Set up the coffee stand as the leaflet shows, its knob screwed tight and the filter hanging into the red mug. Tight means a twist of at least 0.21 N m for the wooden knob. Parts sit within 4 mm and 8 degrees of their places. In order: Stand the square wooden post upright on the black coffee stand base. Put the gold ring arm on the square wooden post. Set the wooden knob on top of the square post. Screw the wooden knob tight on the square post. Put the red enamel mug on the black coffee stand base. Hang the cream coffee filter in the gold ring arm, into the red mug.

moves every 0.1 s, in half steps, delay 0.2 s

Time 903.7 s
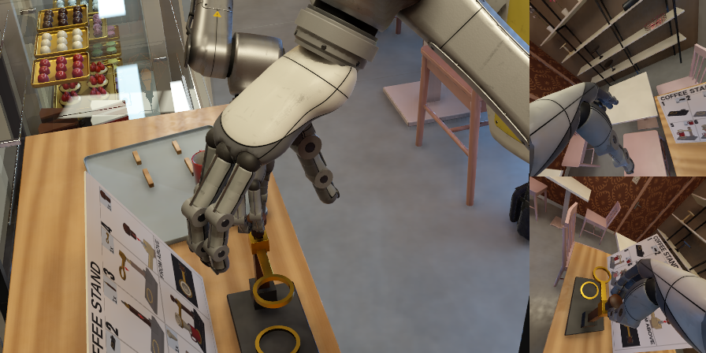C536 R483680471500600500473500404026t515529634i526571635m507571635r489543565e485583568 L491603374500600500583500556104t509510633i525388635m507387635r489387631e576600347

Rt499497500i500505500m500505500
Rt499496500i500504500
Rm500503500
Rr500500502
Ri499501500r500500504
Rm500501500r500500505
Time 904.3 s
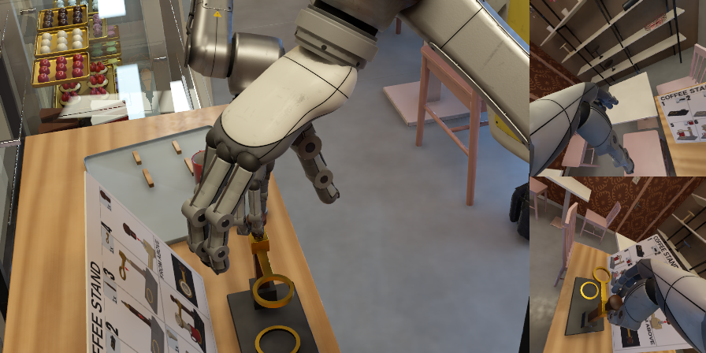C536 R483680471500600500473500404034t514525634i526575635m507576635r489543565e485583568 L491603374500600500583500556104t509510633i525388635m507387635r489387631e575600347

Ri500501500
Rr500500502
Rt500502500i500498500m500497500r500500501
Rt501504500i500497500m500496500
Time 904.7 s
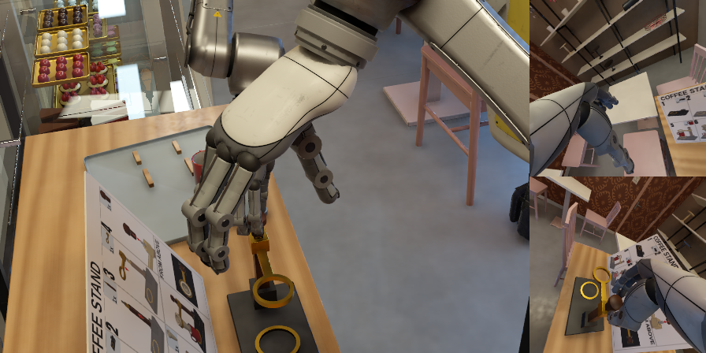C536 R483680471500600500473500404035t514525634i526576635m507577635r489543571e485583568 L491603375500600500583500556104t509510633i525388635m507387635r489387631e575600347

Ri500496500m500496500
Ri500497500m500496500
Rt500502500i500497500m500496500
Rt500502500i500497500
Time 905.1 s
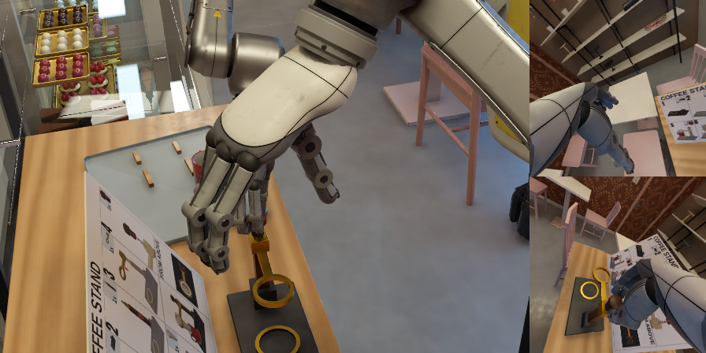C536 R483680471500600500473500404028t515528634i526572635m507572635r489543571e485583568 L491603375500600500583500556104t509510633i525388635m507387635r489387631e575600347

Rt500500501m499500500
Rt500505499i499499500m499497499r500500499
Rt501510498i499497499m499495498r500500497
Rt501510497
Rt500511497i499496499m500495498r500500497
Rt500513497i499495499m500494498r500500497
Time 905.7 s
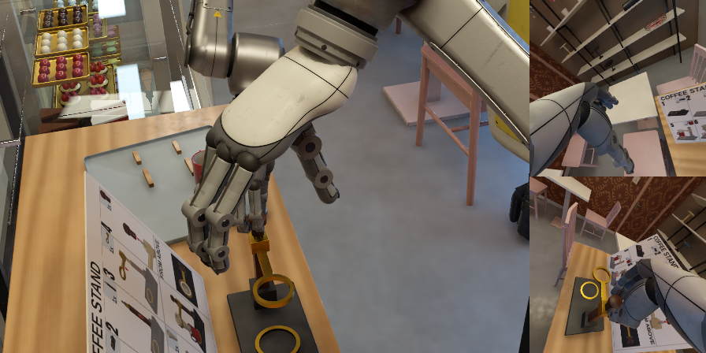C536 R483680471500600500473500404024t515530634i525569635m506570635r489543569e485583568 L491603375500600500583500556104t509510633i525388635m507387635r489387631e575600347

Rt500514496i499494498m500493497r500500497
Rt501516496i499492498m500491497r500500497
Rt501516496r500501497
Rt500508498i500496499m500496499r500500499
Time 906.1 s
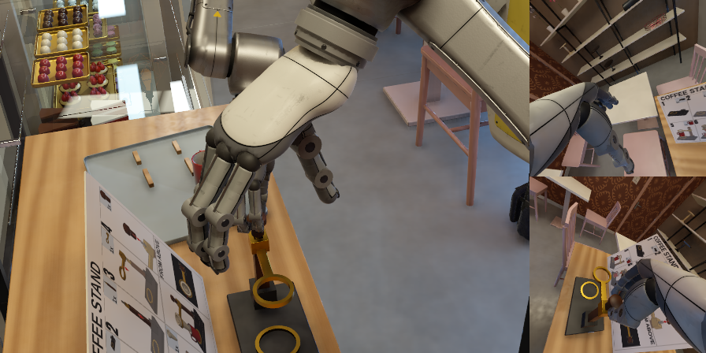C536 R483680471500600500473500404022t515531634i525569635m506569635r489543565e485583568 L491603375500600500583500556104t509510633i525388635m507387635r489387631e575600347

Rt500500499i500501500m500501500r500500502
Rt500499500
Ri500501500m500501500
Rt500499500i500501500m500501500
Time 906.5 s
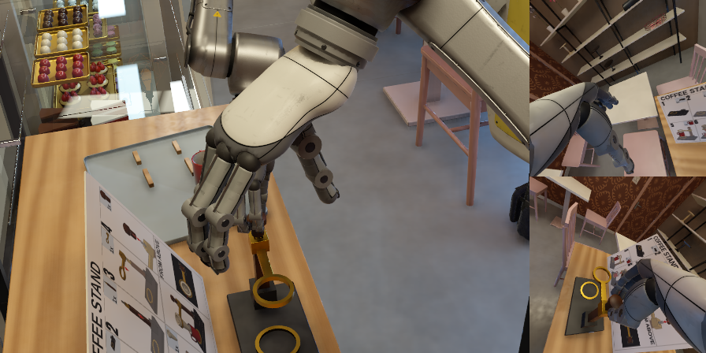C536 R483680471500600500473500404024t515529634i525570635m506570635r489544565e485583568 L491603374500600500583500556104t509510633i525388635m507387635r489387631e575600347

Ri500502500m500502500
Rt500497500i500504500m500505500
Rm500504500
Ri500503500m500503500r500500501
Ri500502500r500500503
Rt500499500m500501500r500500504
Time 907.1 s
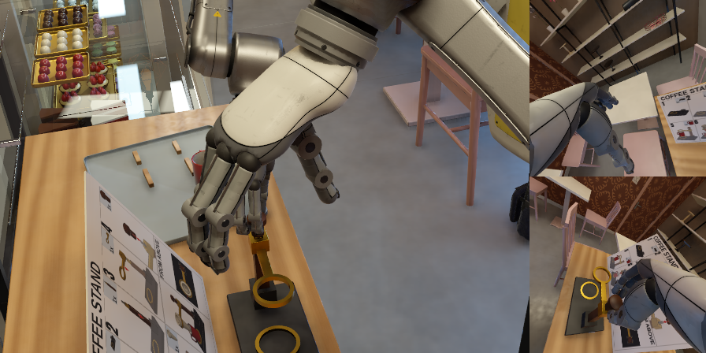C536 R483680471500600500473500404033t515526634i525574635m506575635r489544566e485583568 L491603374500600500583500556104t509510633i525388635m507387635r489387631e575600347

Ri500501500
Rr500500502
hold
Rt500503500i500498500m500497500r500500501
Rt501504500i500496500m500496500
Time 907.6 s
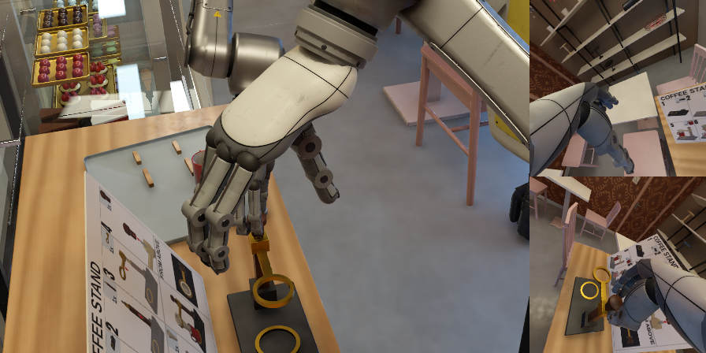C536 R483680471500600500473500404035t514525634i525576635m506576635r489544571e485583568 L491603374500600500583500556104t509510633i525388635m507387635r489387631e575600347

Rm500496500
Rt500503500i500496500m500496500
Rt500503500i500496500m500496500
Rt499500500i500501500m501500500
Rt500509498i500498499m500497498r500500499
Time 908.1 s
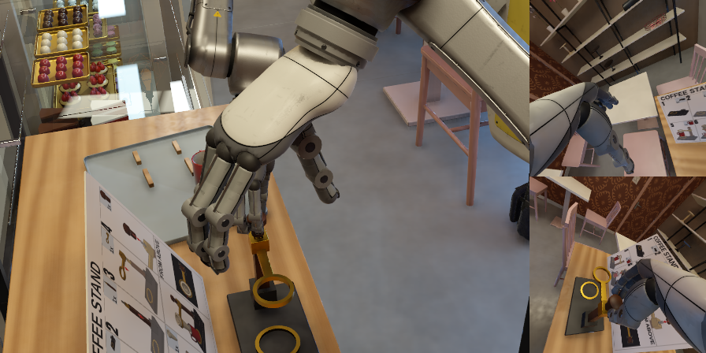C536 R483680471500600500473500404027t515529634i525572635m506572635r489544571e485583568 L491603375500600500583500556104t509510633i525388635m507387635r489387631e575600347

Rt501518495i499494498m500493497r500500497
Rt502522493i499490497m499490496
Rt502520493r500500497
Rt502521493i499490497m500489496r500500497
Rt501521493r500500497
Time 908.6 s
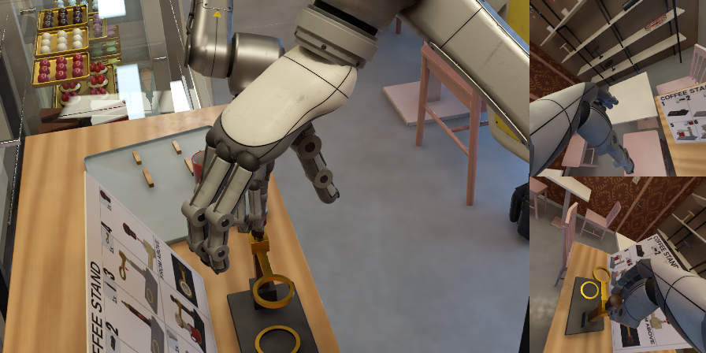C536 R483680471500600500473500404022t516532633i526570634m506570634r489544568e485583568 L491603375500600500583500556104t509510633i525388635m507387635r489387631e575600347

Rt501521493r500500497
Rt501521493r500501497
Rt501521493r500501497
Rt501511497i499495499m499495498r500500499
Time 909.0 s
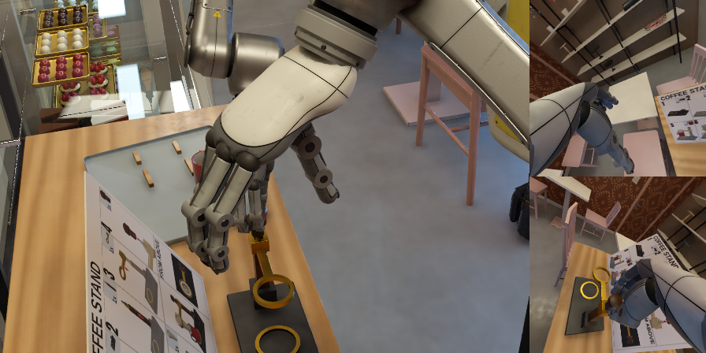C536 R483680471500600500473500404022t516532633i526569634m507570634r489544565e485583568 L491603375500600500583500556104t509510633i525388635m507387635r489387631e575600347

Rt500501500i500500501m500499500r500499502
Rt500499500i500501500m500501500
hold
Rt500500499i500501499m500501499
Ri500502500m500501500
Rt500497500i500504500m500504500
Ri500503500
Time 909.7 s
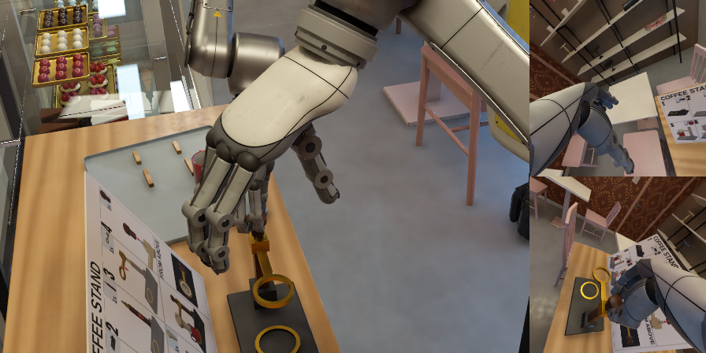C536 R483680471500600500473500404026t515529633i526571634m507571634r489544565e485583568 L491603374500600500583500556104t509510633i525388635m507387635r489387631e575600347

Ri500501500
Rt500498500i500501500m500502500r500500502
Ri500502501r500500504
Rm500501501r500500505
Rt500499501m500501501r500500504
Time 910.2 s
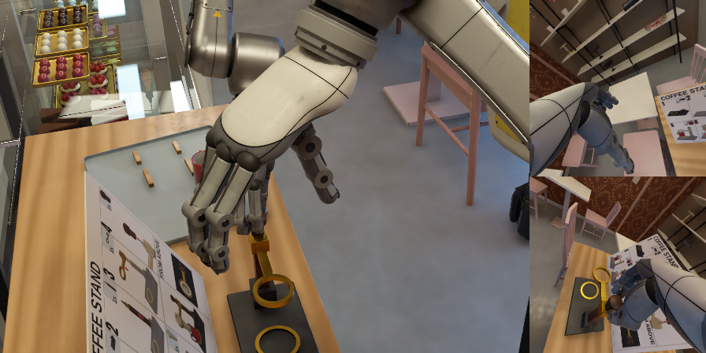C536 R483680471500600500473500404033t515526633i526574634m507575634r489543566e485583568 L491603374500600500583500556104t509510633i525388635m507387635r489387631e575600347

Ri500501500
Rt500502501i499497500m500497500
Rt501505500i499495500m500495500r500500501
Rt501506500m500495500
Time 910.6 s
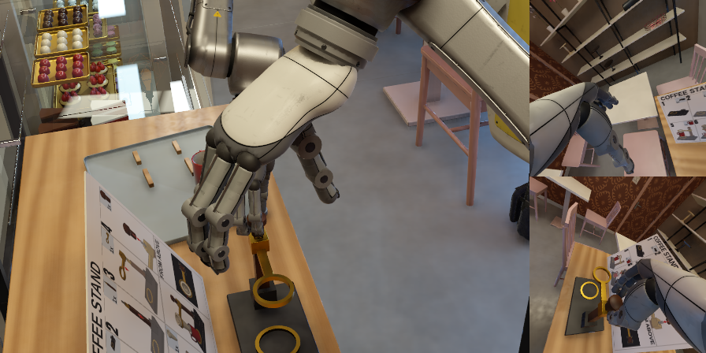C536 R483680471500600500473500404035t514525634i526576635m507576635r489543571e485583568 L491603374500600500583500556104t509510633i525388635m507387635r489387631e575600347

Rt501506500i500495500m500495500
Rt500506499i500498500m500498499r500500499
Rt501513496i500495498m500495497r500500497
Rt502521493i499491497m499491496
Rt501519494i499492497m499492497r500500497
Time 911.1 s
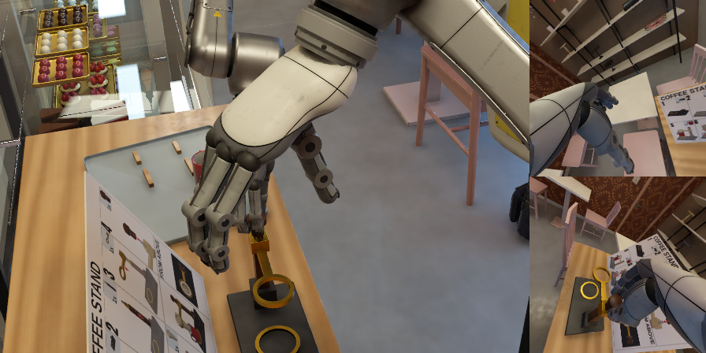C536 R483680471500600500473500404025t515530635i525570636m507571636r489543571e485583568 L491603375500600500583500556104t509510633i525388635m507387635r489387631e575600347

Rt502521493i498490497m499490497r500500497
Rt502521493r500500497
Rt502521493r500500497
Rt501521493r500501497
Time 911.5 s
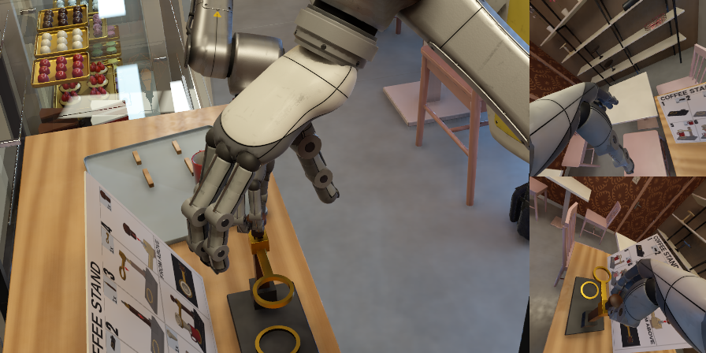C536 R483680471500600500473500404022t516532634i525569635m506570635r489543567e485583568 L491603375500600500583500556104t509510633i525388635m507387635r489387631e575600347

Rt501520494r500501497
Rt501510498i499495499m500495499r500500499
Rt500501500i501500500m500499500r500499502
Rt500499500i500501500m500501500
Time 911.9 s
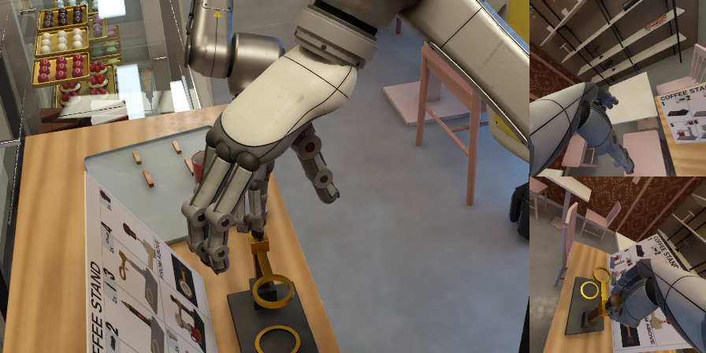C536 R483680471500600500473500404022t515531634i525570635m506570635r489544563e485583568 L491603375500600500583500556104t509510633i525388635m507387635r489387631e575600347

Ri500501500
Ri499501500m500501500
Rt500500499i500502500m500502500
Rt500497500i500504500m500505500
Rt499496500
Rt500497500i500502500
Ri500501500r500500503
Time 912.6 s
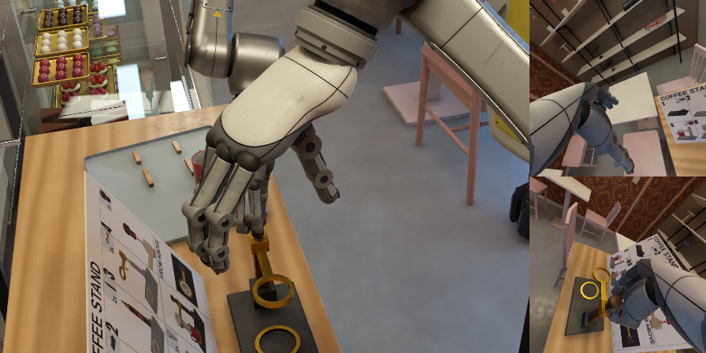C536 R483680471500600500473500404030t515528634i525573635m506574635r489543565e485583568 L491603374500600500583500556104t509510633i525388635m507387635r489387631e575600347

Rt500499500i500501500r500500504
Ri500502500m501501500r500500504
Rr500500503
hold
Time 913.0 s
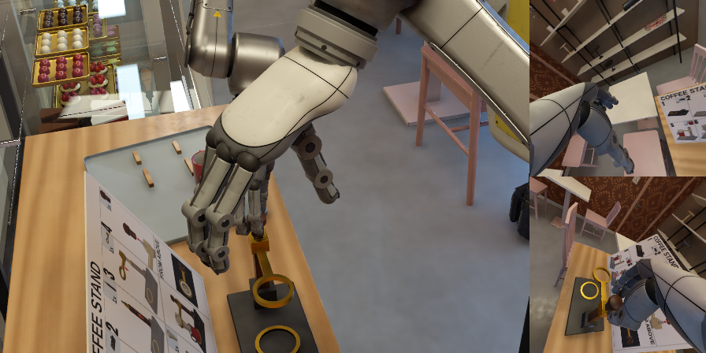C536 R483680471500600500473500404034t514526634i525575635m506576635r489543568e485583568 L491603374500600500583500556104t509510633i525388635m507387635r489387631e575600347

Rt501503500i500497500m500497500
Rt501505500m500495500r500500501
Ri500497500
Rt501504500i500497500m500495500
Rt500499500i500497500
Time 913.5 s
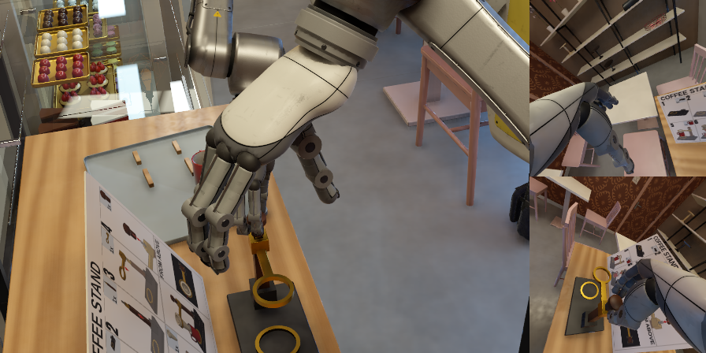C536 R483680471500600500473500404029t515528634i525574635m507573635r489543571e485583568 L491603374500600500583500556104t509510633i525388635m507387635r489387631e575600347

Ri500497500
Rt500503499i500501500
Rt501510498i500498499m500496498r500501497
Rt501512497i500497499m500495498r500500497
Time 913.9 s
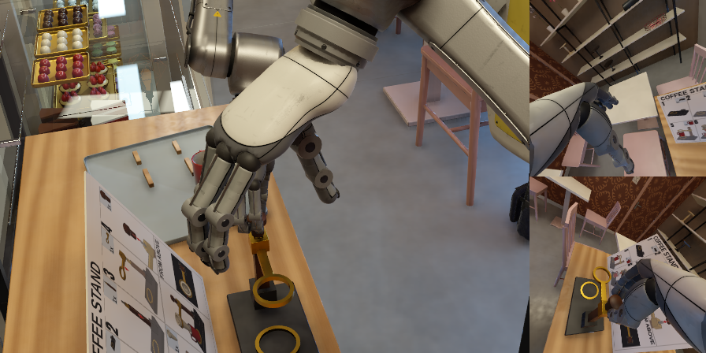C536 R483680471500600500473500404026t515529634i525571635m507570635r489543571e485583568 L491603374500600500583500556104t509510633i525388635m507387635r489387631e575600347

Rt501511498r500500497
Rt501511498m500494498r500500497
Rt500505499i500499500m500497499r500500499
Rt500499500i499500500m499500500r500500501
Ri500501500m500501500r500500502
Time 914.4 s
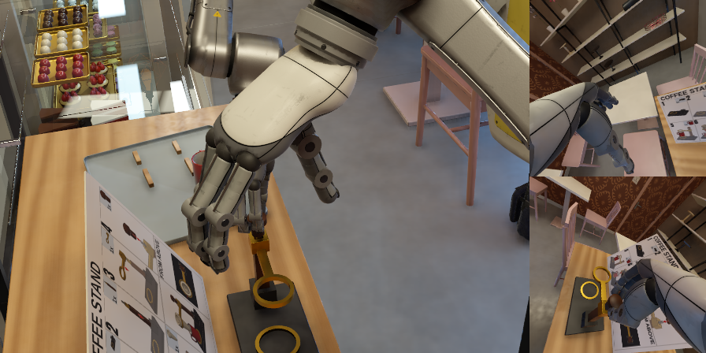C536 R483680471500600500473500404023t515531634i526570635m507570635r489544567e485583568 L491603375500600500583500556104t509510633i525388635m507387635r489387631e575600347

Rt500499500
Rt500499500i500502500m500501500
Ri500502500m500502500
Rt500497500i500503500m500503500
Ri500501500
Ri500501500m500502500
Ri500501500m500503500r500500501
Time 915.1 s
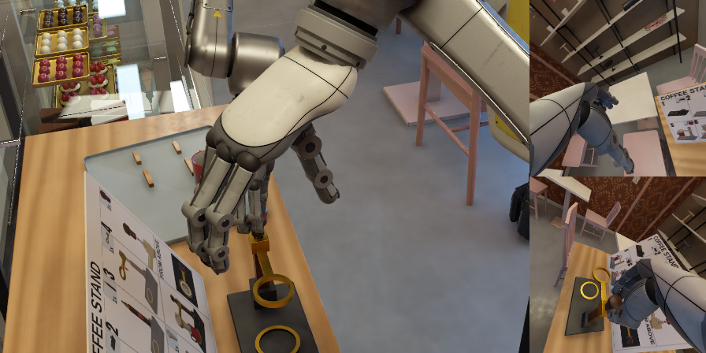C536 R483680471500600500473500404030t515527634i525574635m507573635r489544569e485583568 L491603374500600500583500556104t509510633i525388635m507387635r489387631e575600347

Rt500499500i500502501r500500502
hold
Ri500502500
Ri500501500r500500501
Rt501503500i500496500m500496500
Rt501505500m500495500
Ri500495500m500495500
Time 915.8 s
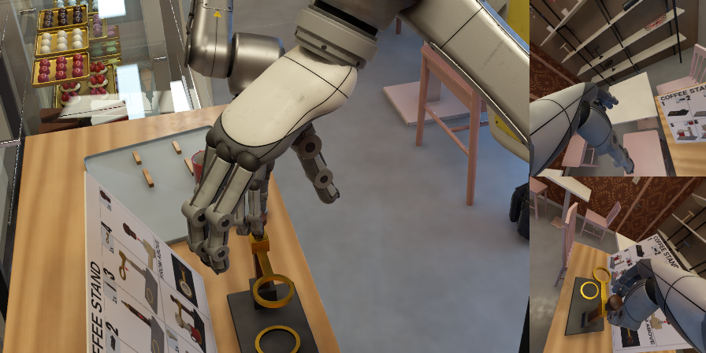C536 R483680471500600500473500404034t514526634i525576635m507576635r489544571e485583568 L491603374500600500583500556104t509510633i525388635m507387635r489387631e575600347

Rt501504500i500495500m500495500
Rt500501500i500499500m500499500
Rt500509498i500496499m500496498r500500498
Rt501518495i499493498m499493497r500500497
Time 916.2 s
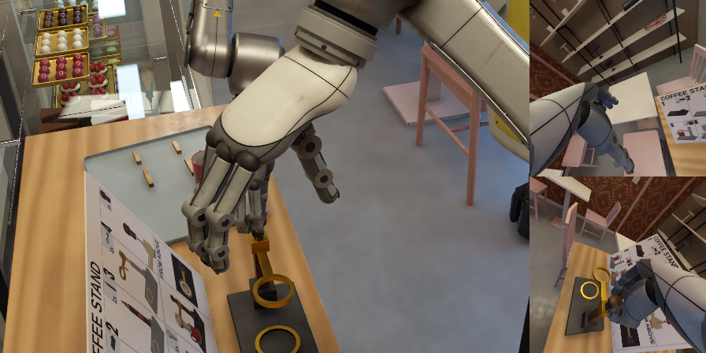C536 R483680471500600500473500404025t515529634i526570636m507571636r489544571e485583568 L491603375500600500583500556104t509510633i525388635m507387635r489387631e575600347

Rt502522493i499490497m499491496r500500497
Rt502521493r500500497
Rt502521493i498489496m500489496r500500497
Rt501520494i498489497m500490497r500500497
Rt501520494r500500497
